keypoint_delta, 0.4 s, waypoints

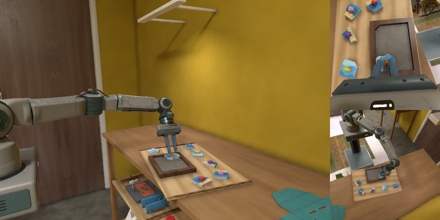R 22 364 1014, 15 88 -46, -95 0 -31, 21. Camera 423, -1 17 99, 100 4 0

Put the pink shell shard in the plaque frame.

R591489389546495537538494491
